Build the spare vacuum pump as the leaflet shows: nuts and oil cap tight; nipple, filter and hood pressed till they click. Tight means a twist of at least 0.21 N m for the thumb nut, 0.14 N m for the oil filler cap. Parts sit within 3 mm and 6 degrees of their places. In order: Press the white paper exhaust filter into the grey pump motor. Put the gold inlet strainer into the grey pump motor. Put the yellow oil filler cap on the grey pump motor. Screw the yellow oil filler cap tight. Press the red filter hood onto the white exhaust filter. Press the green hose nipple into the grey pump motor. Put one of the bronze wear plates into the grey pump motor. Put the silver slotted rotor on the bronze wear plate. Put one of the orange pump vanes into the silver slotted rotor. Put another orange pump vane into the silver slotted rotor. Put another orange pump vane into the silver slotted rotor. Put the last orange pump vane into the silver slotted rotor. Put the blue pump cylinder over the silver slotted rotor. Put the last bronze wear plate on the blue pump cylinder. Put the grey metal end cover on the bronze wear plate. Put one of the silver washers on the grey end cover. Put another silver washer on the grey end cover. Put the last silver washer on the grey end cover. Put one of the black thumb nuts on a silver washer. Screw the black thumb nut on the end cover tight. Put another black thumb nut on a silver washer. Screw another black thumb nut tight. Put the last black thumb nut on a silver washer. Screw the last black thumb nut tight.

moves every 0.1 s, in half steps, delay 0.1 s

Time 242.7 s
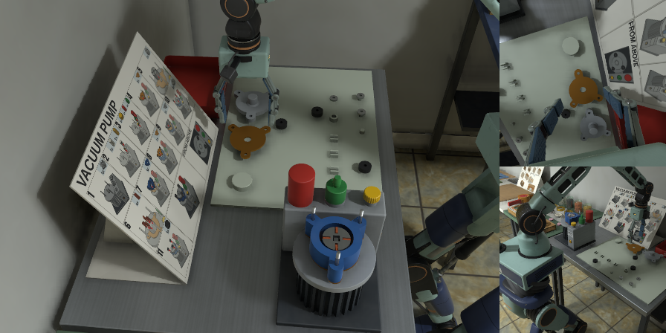C546 R493698467501600500400501509093e563581447

R499554502
R500544500
R501530498
R501518498
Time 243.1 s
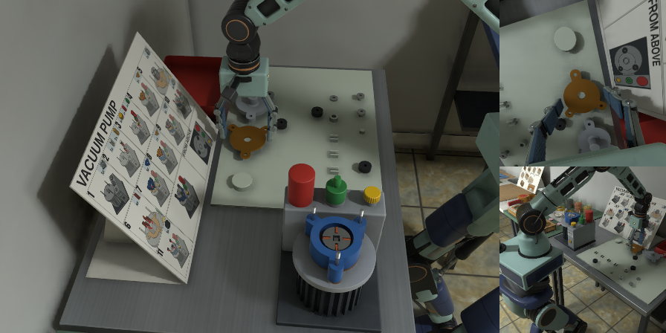C546 R493708467500600500400500509093e560585448

R500508500
hold
R500500500
hold
hold
